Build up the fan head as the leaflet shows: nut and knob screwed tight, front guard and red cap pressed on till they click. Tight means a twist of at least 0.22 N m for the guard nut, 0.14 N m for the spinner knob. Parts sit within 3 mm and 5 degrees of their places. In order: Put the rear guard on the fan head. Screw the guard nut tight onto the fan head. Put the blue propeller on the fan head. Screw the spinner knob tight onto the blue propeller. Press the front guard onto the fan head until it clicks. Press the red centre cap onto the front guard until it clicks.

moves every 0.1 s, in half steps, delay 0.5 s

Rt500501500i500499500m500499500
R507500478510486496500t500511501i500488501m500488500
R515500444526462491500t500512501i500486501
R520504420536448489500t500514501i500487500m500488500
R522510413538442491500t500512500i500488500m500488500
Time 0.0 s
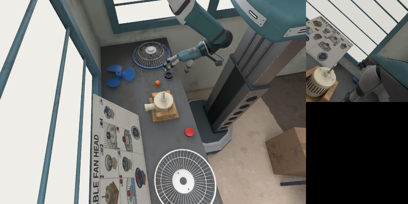C560 R519642375455588488413453486096t515488623i521606624m504606625e505546376

R524512413538440493500t500512500i500488500m500488500
R524512413536440493500t500512500i500488500m500488500
R526516413536440495500t500511500i500495500m500488500
R526520411536440499500t500503500i500495500m500495500
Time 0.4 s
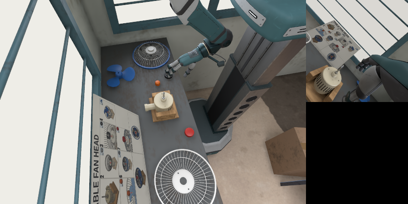C560 R522642365462592493417463458077t515500624i521591625m504594625e508538362

R526520409536440499500t500502500i500496500m500495500
R528520409536440501500t500499500i500499500m500499500
R532520409534440503500t500508499i500495499m500496499
R534520409534440503500t500503500i500499500m500499500
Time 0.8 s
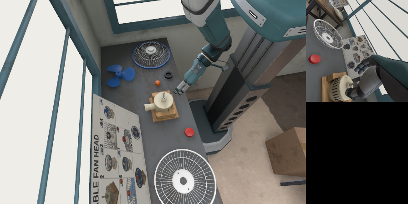C560 R527646346466594504445484418049t515515625i521578625m504579625e520524341

R534520407534440503500t500509499i500493499m500496499
R532520407534440505500t500499500i500502500m500501500
R532524407534438505500
R536528407534438505500
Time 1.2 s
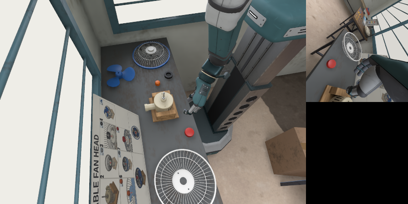C560 R532651327460591513489510401042t515517624i521575625m504575625e536514328

R538528405532438503500
R538526403532440503500
R538528403530440503500
R536532405530440501500
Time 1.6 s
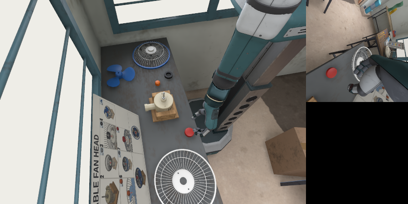C560 R538655307449585515533536413037t515521624i521573625m504574625e550511319

R534532409530442501500
R532530411526446499500
R528530423522454499500
R519528442518462498500
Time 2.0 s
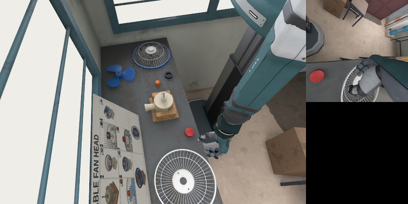C560 R545662286441580509566555448040t515520624i521575625m504574625e561517313

R511518466510476498500
R504508486
hold
R500498500500500500500
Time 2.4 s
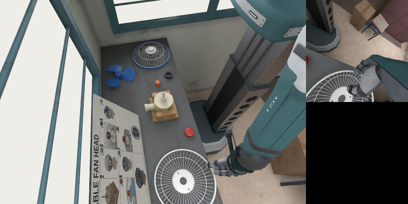C560 R551669266439579501579561491040t515520624i521575625m504574625e570534310

hold
hold
R498516500
R500540500
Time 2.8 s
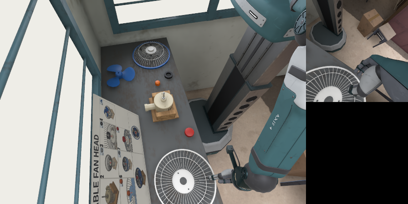C560 R553671262440580498580560502040t515520624i521575625m504574625e571541310

R500554502
R500556500
R500542500
hold
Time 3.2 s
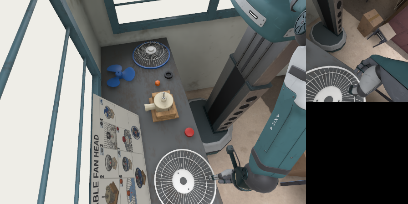C560 R553673261440580498580560503040t515520624i521575625m504574625e571543310

hold
Rt500501500
Rt500505500i500496500m500496500
hold
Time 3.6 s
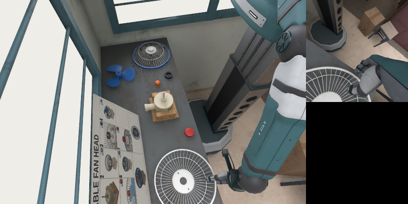C560 R553684262440580499580560503040t515520624i521575625m504574625e572556313

Rm500496500
Rt500503500i500497500m500496500
Rt500503500i500497500m500496500
Rt500503500i500497500m500496500
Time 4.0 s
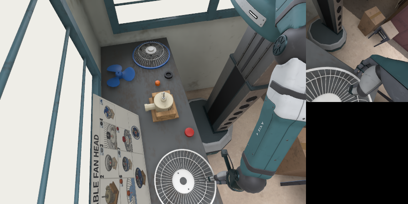C560 R553684261440580498580560502038t515521624i521574625m504574625e572556313

Rt500503500i500497500m500496500
Rt500503500i500497500m500496500
Rt500503500i500497500m500496500
Rt500504500i500497500m500496500
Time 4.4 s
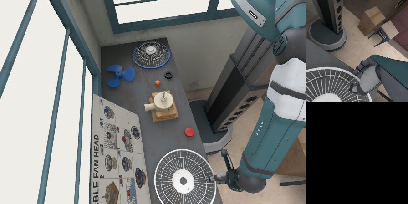C560 R553684261440580498580560502028t515526624i521569625m504568625e572556313

Ri500497500m500496500
Rt500503500i500497500m500496500
Rt500504500i500502500m500496500
Rm500496500
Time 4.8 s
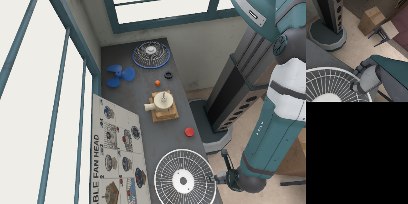C560 R553684261440580498580560502021t516529624i521566625m504563625e572556313

Rt499504500m500496500
Rt499504500m500501500
Rt500504500i500501500m500501500
Rt500504500
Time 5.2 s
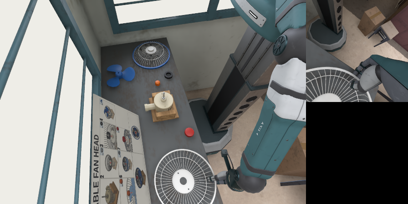C560 R553684261440580498580560502013t516533624i521563625m504558625e572556313

Rt500501500m500499500
Rt500504498i500498499m500498499
Rt501508497i500494499m500496499
Rt501511495i500493498m500496498
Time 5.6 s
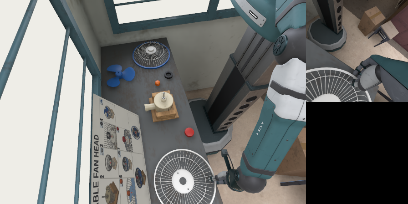C560 R553684261440580498580560502009t515538624i521566625m504558625e572556313

R500482498500502500500t501509497
R500450496500508500500m500495497
R492430494500526500500i500499500
R480426494500552500500m501493497
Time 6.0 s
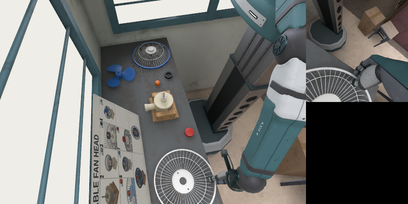C560 R553684261440580498580560502006t515540624i521564624m504557625e572556313

R466430497500568500500i500497500m501493498
R456438501502574500500t498507497m501494498
R446446505502574500500
R438448510500574500500
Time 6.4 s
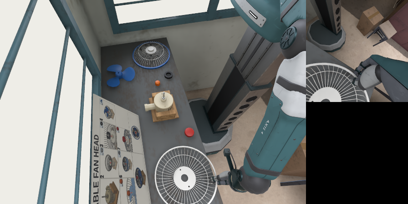C560 R552675261440580504580560495003t516541623i521560623m504558625e571546311

R429452520502574500500
R421456526502572500500
R415458532500572500500
R413460542502572500500
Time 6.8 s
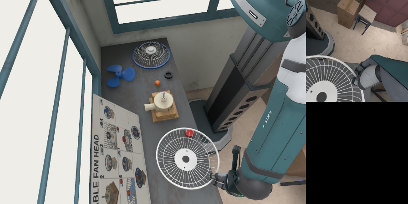C560 R543661262451580534566560455001t517542623i521560624m505556625e564536311

R409462550502572500500
R409466556502572500500
R410468564502570500500t497506498i500496498
R416470574502566500500
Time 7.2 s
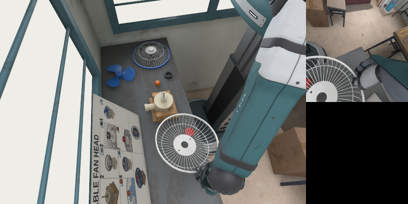C560 R527651268477580555531560426001t517541623i521560624m505555625e552529315

R420472582502564500500
R424476586502562500500
R428476592502562500500
R434478596502562500500
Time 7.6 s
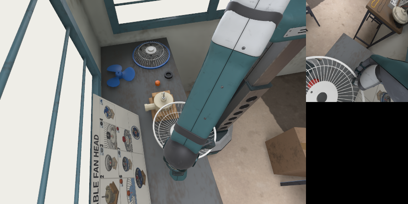C560 R506643283513580559483561422002t516541623i521560623m505555625e539522324

R441480601502560498500
R449482603502558498500
R455484605502558500500t499507498m500497499
R461488607500558500500
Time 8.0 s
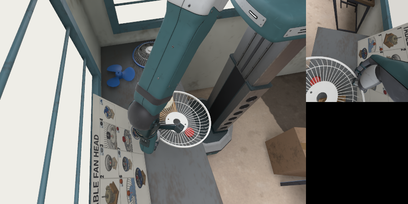C560 R492638300537579548452561437002t515541623i521560623m505555625e527514336

R469490611502558498500
R477490613502558498500
R483492614500558498500
R491500616500558498500
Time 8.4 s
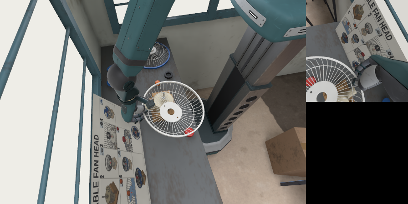C560 R481635322555579527429561465002t515541623i521560623m505556625e518506350

R497512602500552498500
R504522580500546498500
R507520548500530498500
R504510518500512500500
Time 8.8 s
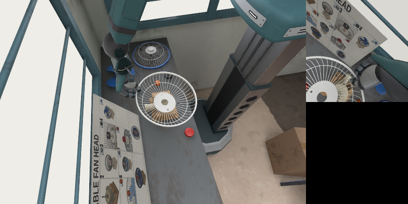C560 R476633345561579500421561500002t515541623i521560623m504556625e513500366

hold
hold
R500504500500496496500
R498530498500484492500
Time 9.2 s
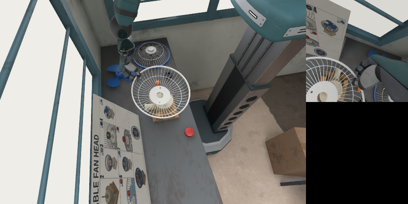C560 R476636363558579480426561527002t515541623i521560623m504556625e510500377

R498558494500470488500
R498572490500466488500
R500570490498468490500t499505498i499495499m500497499
R504548496498478494500
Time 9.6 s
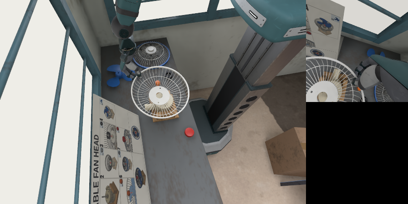C560 R476637363558579480426562527002t515541623i521560623m504556625e510501377

R504526500498488496500i500494498
R502516500i500493498
R500512500t498504499m500499500
Ri500494498
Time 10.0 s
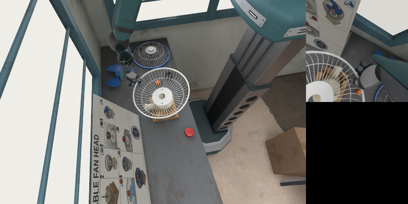C560 R476651361568573495427568510000t515543623i521560623m505554624e506517375

Ri500494498
Rt498505499m500499500
Rt498506498
Ri500493498m500498499
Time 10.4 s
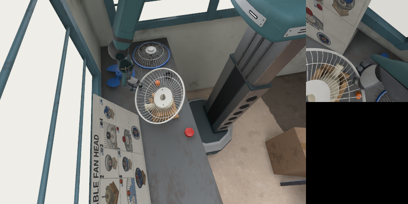C560 R477656361569572499428569506000t516543623i521560624m504552624e505522374

R500490502
R500478502
R502468502
R502460500
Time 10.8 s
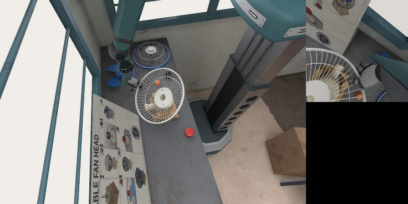C560 R476656361569572499428569506000t516543623i521560624m504552624e505522374

R500454500
R498450502
R500450502
R502452502
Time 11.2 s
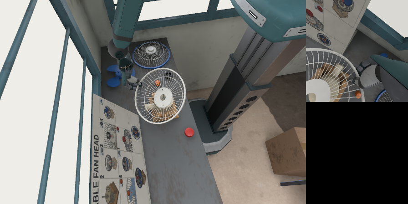C560 R476652362569572499428569506000t516542623i521560624m504551624e506518374

R500460500
R498470502500500498500
R498484502
hold
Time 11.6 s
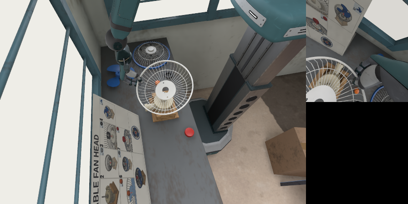C560 R477641361569573499427569506001t515541624i521559624m504554625e508508375

hold
hold
R502498502498500506500
R502496500496500514500t499509497m500495498
